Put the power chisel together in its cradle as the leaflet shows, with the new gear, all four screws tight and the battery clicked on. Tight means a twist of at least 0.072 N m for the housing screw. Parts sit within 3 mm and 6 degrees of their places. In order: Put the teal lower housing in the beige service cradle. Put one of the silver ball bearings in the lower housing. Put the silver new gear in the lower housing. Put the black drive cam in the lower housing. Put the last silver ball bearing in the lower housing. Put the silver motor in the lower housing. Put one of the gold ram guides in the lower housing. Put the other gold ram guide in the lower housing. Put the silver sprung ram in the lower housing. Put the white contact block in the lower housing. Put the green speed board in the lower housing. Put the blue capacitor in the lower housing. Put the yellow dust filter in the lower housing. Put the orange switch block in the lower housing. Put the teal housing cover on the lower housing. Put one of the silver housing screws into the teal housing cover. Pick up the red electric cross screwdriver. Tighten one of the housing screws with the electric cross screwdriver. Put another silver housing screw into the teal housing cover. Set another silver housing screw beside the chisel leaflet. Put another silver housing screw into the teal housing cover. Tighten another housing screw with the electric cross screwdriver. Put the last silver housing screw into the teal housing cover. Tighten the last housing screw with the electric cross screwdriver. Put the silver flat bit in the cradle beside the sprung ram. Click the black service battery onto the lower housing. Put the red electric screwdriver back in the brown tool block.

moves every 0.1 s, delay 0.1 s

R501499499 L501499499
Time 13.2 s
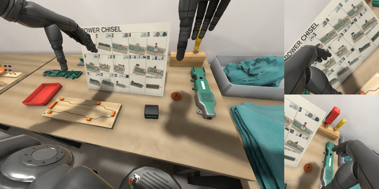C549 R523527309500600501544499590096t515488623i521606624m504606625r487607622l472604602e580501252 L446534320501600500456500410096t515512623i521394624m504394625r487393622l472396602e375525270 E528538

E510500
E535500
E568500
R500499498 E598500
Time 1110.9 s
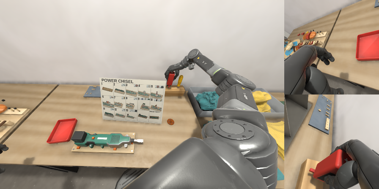C546 R554616403494600501404494528029t511525624i522568627m506570627r488554620l472561608e595568325 L368607265494599508565511425066t515494624i524413626m506413625r490460566l478460559e378554164 E469546

hold
hold
hold
hold
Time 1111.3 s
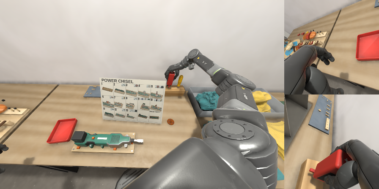C546 R554616403494600501404494528029t511525624i522568627m506570627r488554620l472561608e595568325 L368607265494599508565511425066t515494624i524413626m506413625r490460566l478460559e378554164 E469546

hold
hold
hold
R500500500
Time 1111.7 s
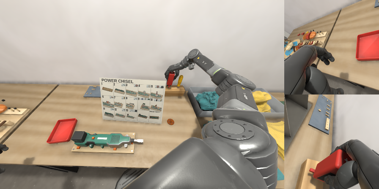C546 R554616403494600501404494528029t511525624i522568627m506570627r488554620l472561608e595568325 L368607265494599508565511425066t515494624i524413626m506413625r490460566l478460559e378554164 E469546

R499499499
hold
hold
R500499500
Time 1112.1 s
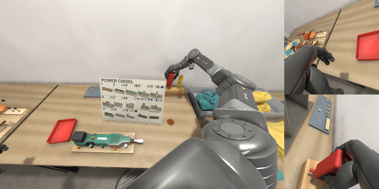C546 R554616403494600500404494528029t511525624i522568627m506570627r488554620l472561608e595568325 L368607265494599508565511425066t515494624i524413626m506413625r490460566l478460559e378554164 E469546

hold
Rt506532489i498480494m500488496
Rt502511498i499493499m500496499
Rt500499500i500501500m500501500r500501500
Rt500499500m500501500r500502500l500502500
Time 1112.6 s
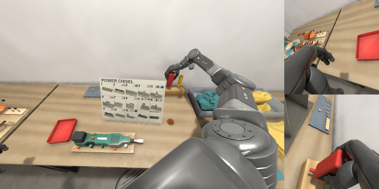C546 R554616403494600500404494528032t511524625i521570627m506571627r488554620l472561608e595568325 L368607265494599508565511425066t515494624i524413626m506413625r490460566l478460559e378554164 E469546

Rt500499500i500501500m500502500r500503500l500503500
Rt500499500i500502500m500502500r500503500l500503500
Rt501495499i500505499m500505499r500509501l500507500
Rt502491499i500509498m499508498r500523501l500513501
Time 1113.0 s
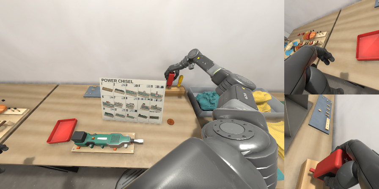C546 R554616403494600500404494528037t511521624i521573627m506575627r488558620l472566608e595568325 L368607265494599508565511425066t515494624i524413626m506413625r490460566l478460559e378554164 E469546

Rt503489500i500512499m499511499r500525501l500516501
Rt502491500i500509499m499508499r499517501l500515500
Rt502495501i500504500m499503500r499508501
Rt501499500
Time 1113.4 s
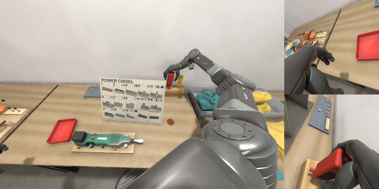C546 R554616403494600500404494528059t514510624i521584625m505585626r488582622l472584609e595568325 L368607265494599508565511425066t515494624i524413626m506413625r490460566l478460559e378554164 E469546

Rm499499500
Ri500499500
Rl500501500
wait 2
R500493499
R501486500t500499500i500501500r500501500l501501500
R501478501
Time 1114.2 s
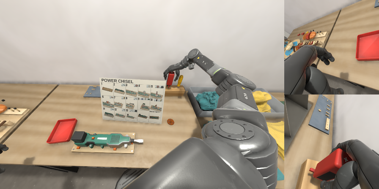C546 R554614403494600500404494528058t515510624i521583626m504584626r487584622l472586609e595568325 L368607265494599508565511425066t515494624i524413626m506413625r490460566l478460559e378554164 E469546

R500473501t500497500i500502500m500502500r500503500l500502500
R500471500i500502500
R500471499m500502500l500502500
R500473499t500497500i500503500m500503500r500503500l501500501
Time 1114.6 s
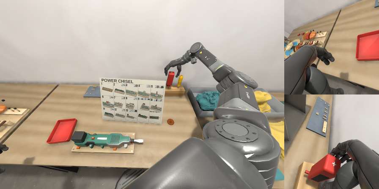C546 R555604404494600500404494528062t515508624i521585626m504586626r487586622l472588609e595564326 L368607265494599508565511425066t515494624i524413626m506413625r490460566l478460559e378554164 E469546

R500473498l500502500
R501475494t500497500i499503500m500503500r500503500l500502499
R502477489500501500500
R503481483500502500500i500501500
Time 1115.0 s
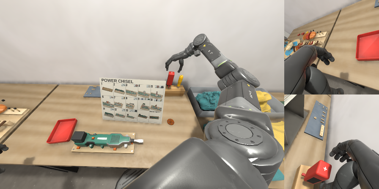C546 R555594402494600500404494529068t515505624i521589626m504589626r487589622l473590609e597561325 L368607265494599508565510425066t515494624i524413626m506413625r490460566l478460559e378554164 E469546

R504484478501503500500
R504486475501503500500
R505486475500503500500
R506488476500503500500
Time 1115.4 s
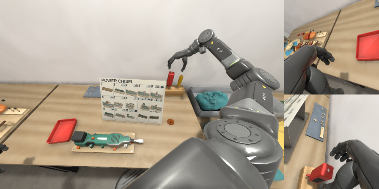C546 R557587393494600502406494532069t515505624i521589626m504589626r487590622l473588610e606557316 L368607265494599508565511425066t515494624i524413626m506413625r490460566l478460559e378554164 E469546

R508490476500503501500
R509493475500504501500
R510495475500504501500
R511497475500504500500
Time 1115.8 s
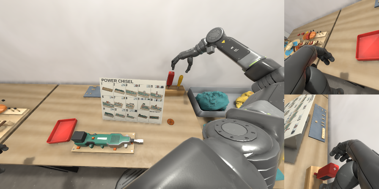C546 R560584383494600503407493537070t515504624i521589626m504589626r487590622l473588610e615548304 L368607265494599508565511425066t515494624i524413626m506413625r490460566l478460559e378554164 E469546

R512497476500505501500
R511497477500505501500
R510497477500504501500e510485471
R510496476500504500500
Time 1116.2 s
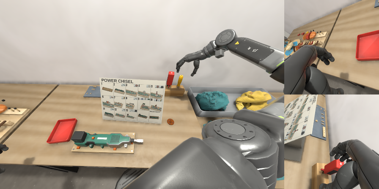C546 R565583373493600503410493543070t515504624i521589626m504589626r487590622l473588610e620540292 L368607265494599508565511425066t515494624i524413626m506413625r490460566l478460559e378554164 E469546

R511494476500504500500
R511494477500505501500
R511494478500505501500
R511495478500504500500
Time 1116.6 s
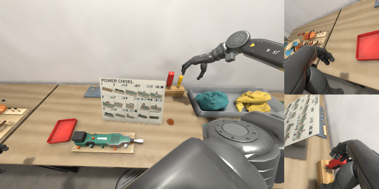C546 R570581364493600505413491549070t515504624i521589626m504589626r487590622l473588610e623535279 L368607265494599508565511425066t515494624i524413626m506413625r490460566l478460559e378554164 E469546

R512496478500504500500e503495471
R512495477500504501500
R511494478500504501500
R508495483500504500500
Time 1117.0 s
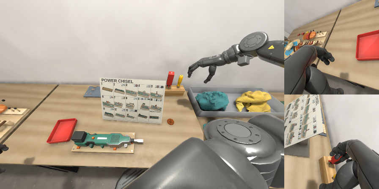C546 R576578353492599506417490555070t515504624i521589626m504589626r487590622l473588610e624532267 L368607265494599509565511425066t515494624i524413626m506413625r490460566l478460559e378554165 E469546

R505498489
R501499495499501500500
hold
hold
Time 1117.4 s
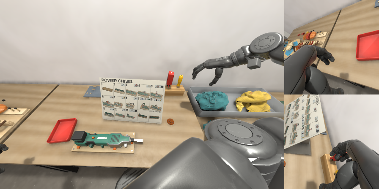C546 R578578350492600505418491557070t515504624i521589626m504589626r487590622l473588610e623531263 L368607265494599509565511425066t515494624i524413626m506413625r490460566l478460559e377554165 E469546

R500499501
hold
hold
hold
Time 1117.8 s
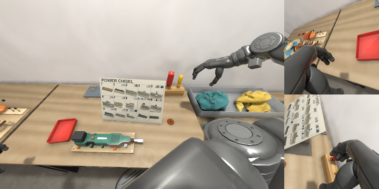C546 R578578350492600505418491557070t515504624i521589626m504589626r487590622l473588610e623531263 L368607265494599508565511425066t515494624i524413626m506413625r490460566l478460559e377554165 E469546

hold
hold
hold
hold
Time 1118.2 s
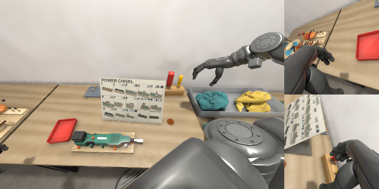C546 R578578350492600505418491557070t515504624i521589626m504589626r487590622l473588610e623531263 L368607265494599508565511425066t515494624i524413626m506413625r490460566l478460559e378554165 E469546

hold
hold
hold
hold
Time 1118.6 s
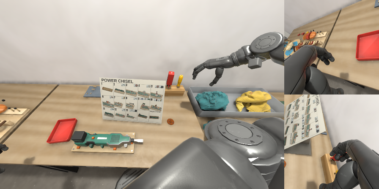C546 R578578350492600505418491557070t515504624i521589626m504589626r487590622l473588610e623531263 L368607265494599508565511425066t515494624i524413626m506413625r490460566l478460559e378554165 E469546

done
